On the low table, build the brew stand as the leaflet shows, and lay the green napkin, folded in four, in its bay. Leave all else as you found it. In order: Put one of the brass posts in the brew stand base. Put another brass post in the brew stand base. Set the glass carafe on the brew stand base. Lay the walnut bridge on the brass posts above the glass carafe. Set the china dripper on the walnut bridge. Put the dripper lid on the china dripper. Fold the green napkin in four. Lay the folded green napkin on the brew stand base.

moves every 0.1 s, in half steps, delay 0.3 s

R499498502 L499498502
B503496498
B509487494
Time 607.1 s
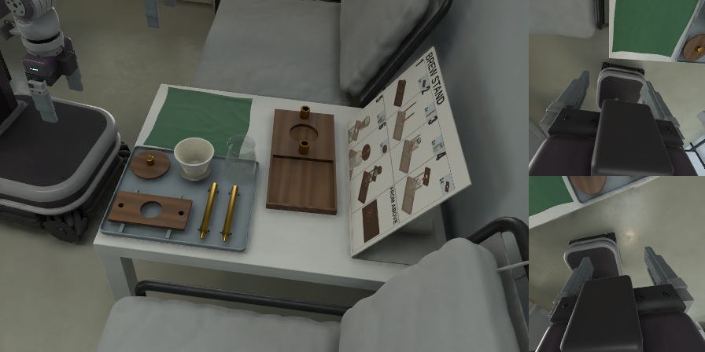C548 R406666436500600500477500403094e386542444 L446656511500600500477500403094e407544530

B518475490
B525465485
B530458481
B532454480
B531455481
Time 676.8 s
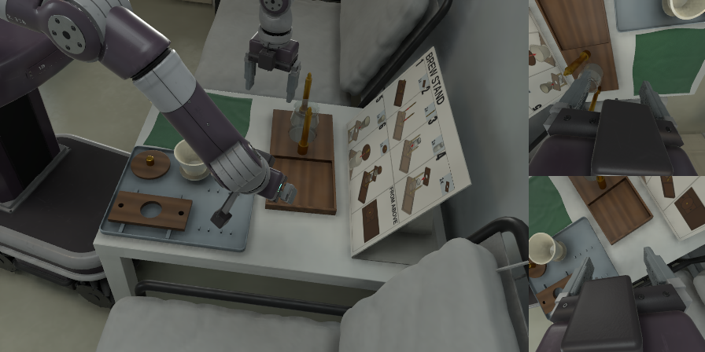C548 R512677396526581553589500455092e448584384 L509671459500600498410501544088e464564478

L448514453499532502500
L445514453500532500500
L444514452500532500500
L444514452497532500500
L444516452497530500500
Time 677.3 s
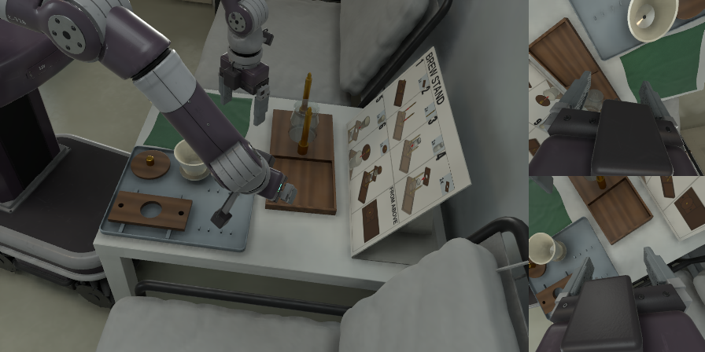C548 R512677396526581552589500455092e448584384 L494676445500600500428500570088e458564469

L445514450500530500500
L445514450500532500500
L447514451499532502500
L447514451499532502500
L448512450498530499500
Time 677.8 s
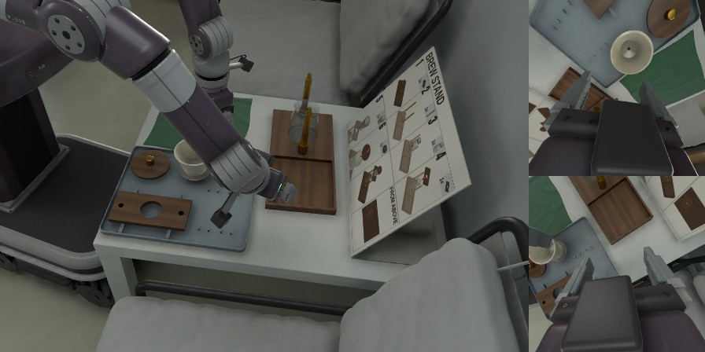C548 R512677396526581553589500455092e448584384 L479680431500600500453500588088e451566459

L447514447498530499500
L445528450499530502500
L445540453499530502500
L446546456499528502500
L446548456498528499500
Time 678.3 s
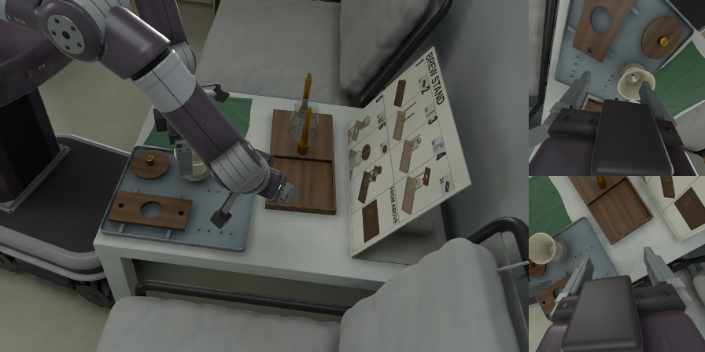C548 R512677396526581552589500455092e448584384 L466685418500600500478500598088e444569451

L450544459498524499500
L458538466497520500500
L468528476497516500500
L479518484499510502500
L489508491499506502500
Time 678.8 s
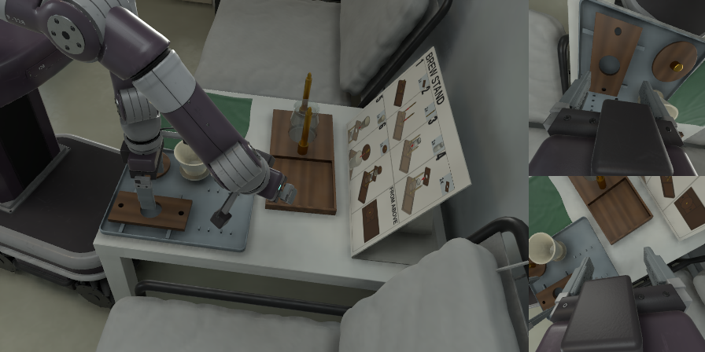C548 R512677396527581553589500455092e448584384 L450698406500600501506499600088e435582439

hold
hold
L500498503
hold
hold
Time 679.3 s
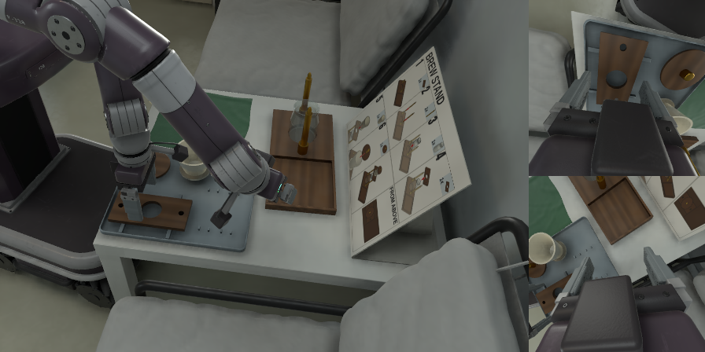C548 R512677396526581553589500455092e448584384 L448701403500600500511500599088e434585437

L499504502
L500512503500498500500
L500518503
L499522504
L499524502
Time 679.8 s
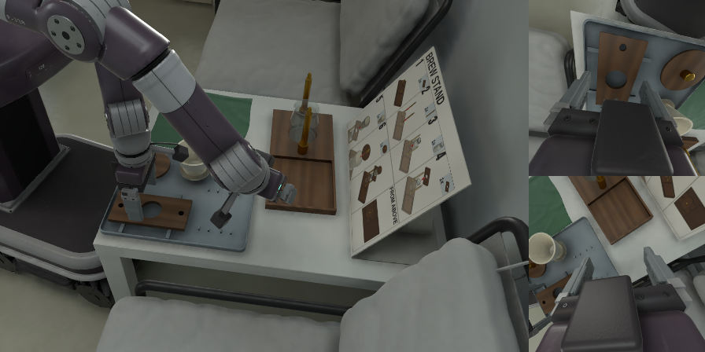C548 R512677396527581553589500455092e448584384 L448703404500600500510500599088e434586437

L499524502
L499520502
L499514502
L499512502
L500508500
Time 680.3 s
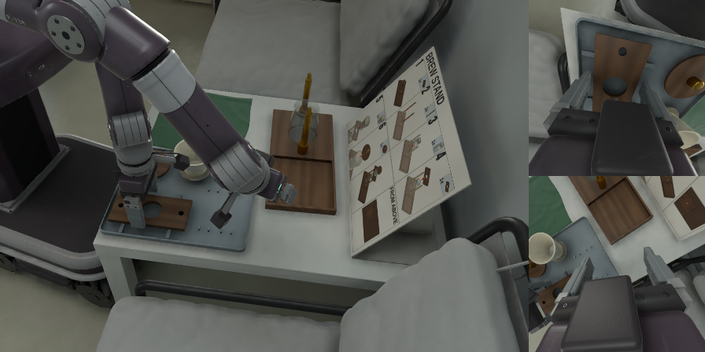C548 R512677396527581553589500455092e448584384 L448709404499600501510500599088e434592436

hold
L500500503
L500498503498500499460
L499498502500500500460
L499498502500500500460
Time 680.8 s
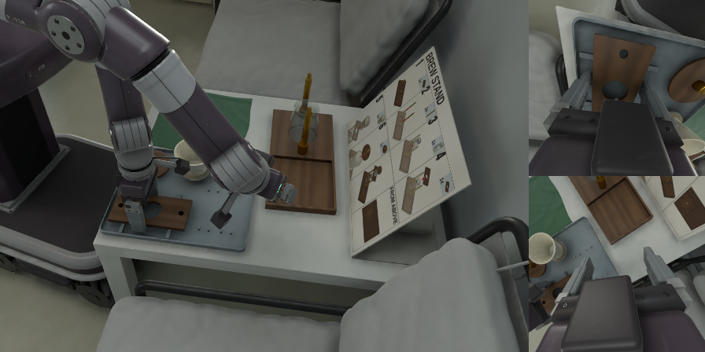C548 R512677396526581553589500455092e448584384 L448712404500600500510500599088e435594436

L499498502500500500490
L499498502500500500490
L500498500500500500490
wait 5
L499480502
L499458502
L500438503500498500500
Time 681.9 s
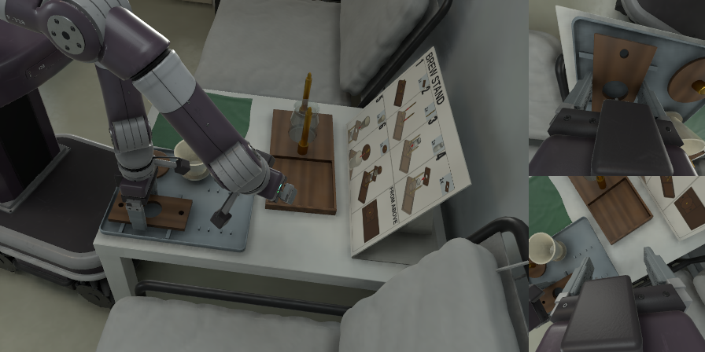C548 R512677396526581553589500455092e448584384 L448711404500600500510500599079e435594436

L505428506500496500500
L519434517500490500500
L533444526502482501500
L544450531503474500500
L550454536501470498500
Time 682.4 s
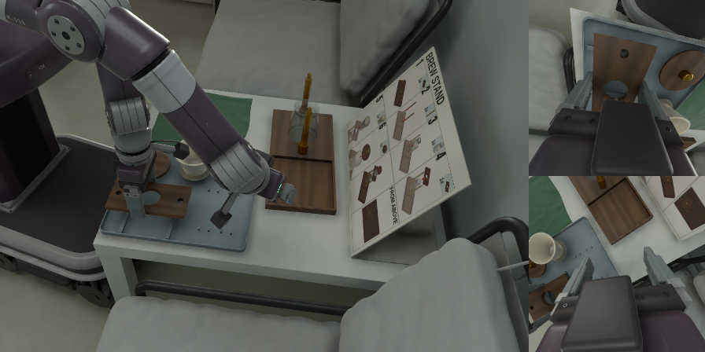C548 R512677396526581553589500455092e448584384 L449697405500600499508501600079e435579440

L552456537500470500500
L552456537500470500500
L552454540501470498500
L554456541503470500500
L553464543503470500500
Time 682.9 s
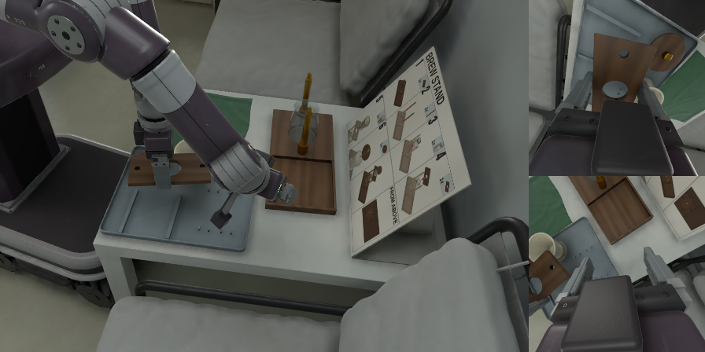C548 R512677396526581553589500455092e448584384 L462685414500600499482501598079e442569449

L550474543501470498500
L550482543500470500500
L552488545500470500500
L553492543501470498500
L551492542501470498500
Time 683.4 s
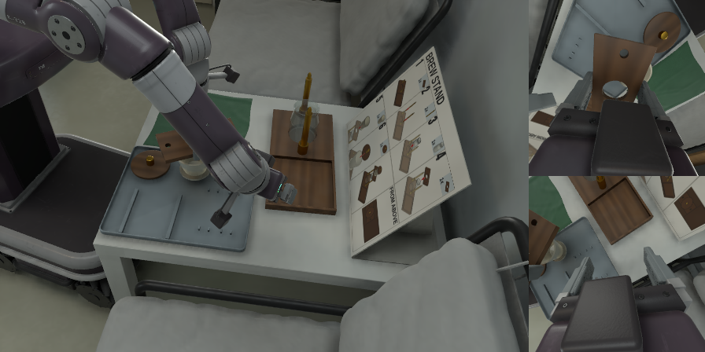C548 R512677396526581553589500455092e448584384 L476675425500600500455500589079e448563458

L551490542501470498500
L551488542501470498500
L550488541501470498500
L547490541500470500500
L547490541500470500500
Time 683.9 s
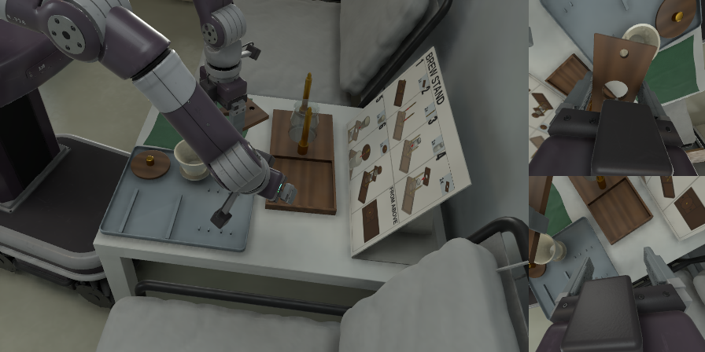C548 R512677396527581553589500455092e448584384 L490673437500600500431500573079e456562465

L550490541501470498500
L548490542501470498500
L548490542501470498500
L548492542501470498500
L551492542501472498500
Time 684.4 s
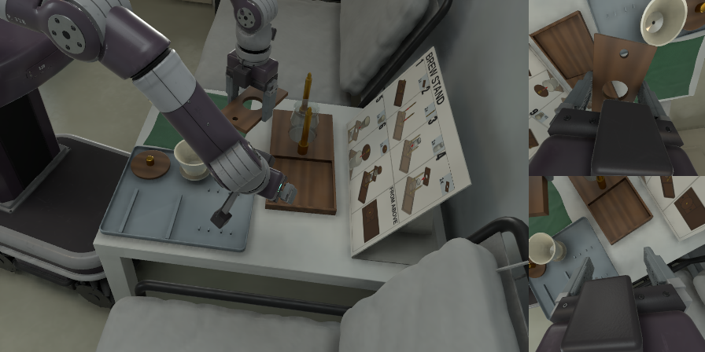C548 R512677396527581552589500455092e448584384 L504671448499600500413500550079e463563472

L551492542500472500500
L555492540500474500500
L559496538501476498500
L560502536500478497500
L554504529500482497500
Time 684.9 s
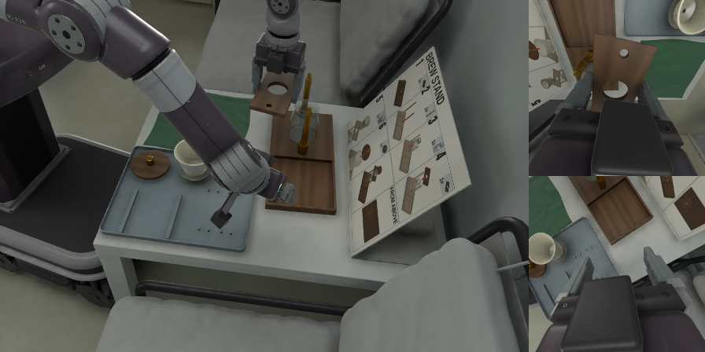C548 R512677396527581552589500455092e448584384 L519669460499600500403499523079e470567479

L545506520501488498500
L533510510501492498500
L519512505
L507506500
L500500500
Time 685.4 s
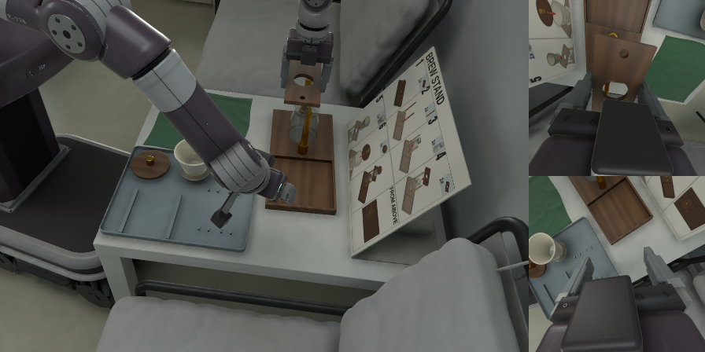C548 R512677396527581552589500455092e448584384 L533670468499600500400499507079e478576482

hold
hold
L501500498
L505502496500498500500
L502504497
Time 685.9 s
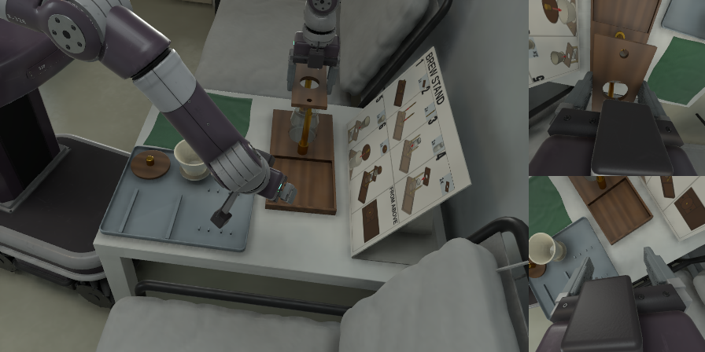C548 R512677396526581552589500455092e448584384 L535672468500600500400500506079e478578482

L500506500
L498506499
L498506499
L498504499
L500502500
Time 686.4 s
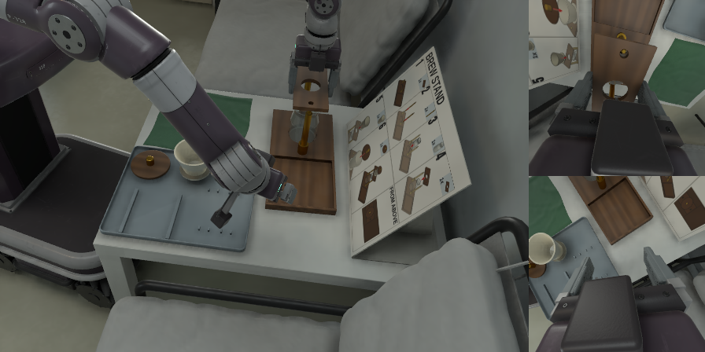C548 R512677396526581552589500455092e448584384 L536674467500600500400500505079e479580482

L499500502
hold
hold
hold
L498502499
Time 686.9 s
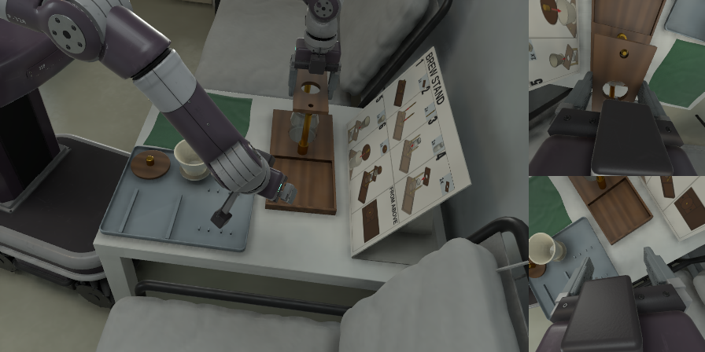C548 R512677396526581552589500455092e448584384 L536675467500600500400500505079e479581482

L497504500
L499506502
L499506502
L499506502
L497506500
L497506500
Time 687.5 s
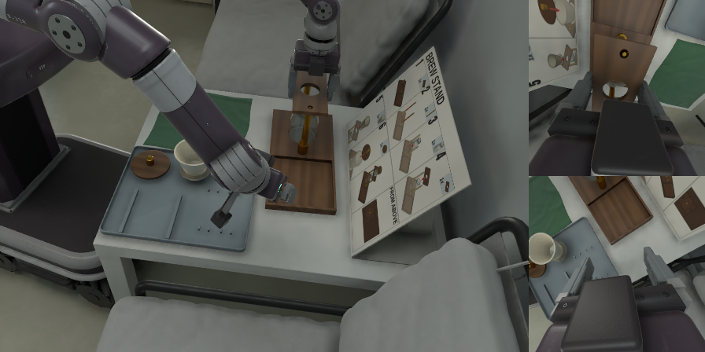C548 R512677396526581552589500455092e448584384 L536677467500600500400500505079e480582482

L497504500
hold
hold
L499500502
L497502500
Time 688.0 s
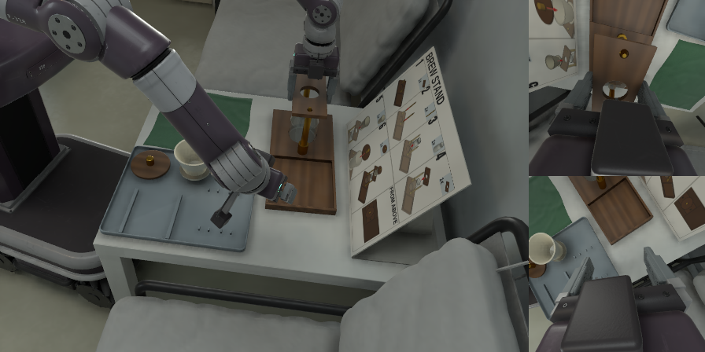C548 R512677396526581552589500455092e448584384 L536678467500600500400500505079e480583482

L497504500
L497506500
hold
hold
L497502500
L497500500500500500514
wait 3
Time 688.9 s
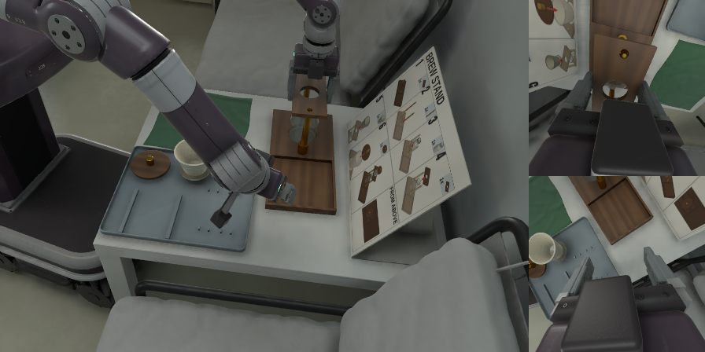C548 R512677396526581552589500455092e448584384 L536678467500600500400500505079e480583482

hold
L500496500
hold
hold
L497498500
hold
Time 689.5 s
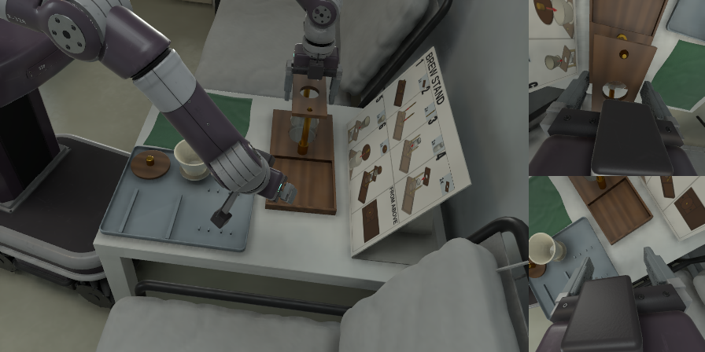C548 R512677396526581552589500455092e448584384 L536679467500600500400500505093e480583482

hold
L496480502
L493462502500502500496
L478454499500506497500
L461458495498510496491
L441470488498516493500
L427482484496520492491
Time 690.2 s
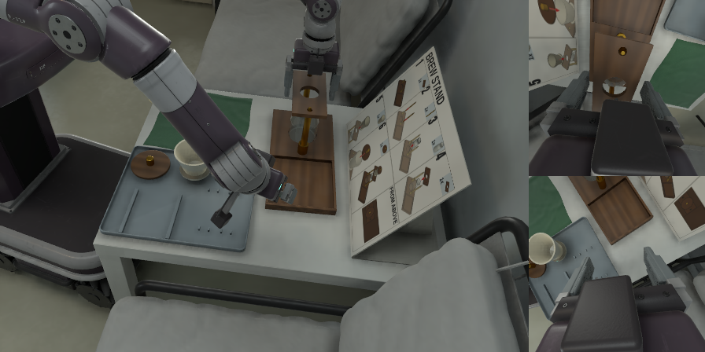C548 R512677396526581552589500455092e448584384 L535673467500600500400500506089e477576482

L419488484496522492500
L421492482496522492493
L424500477496522492500
L425506473496520492493
L426510468496520492500
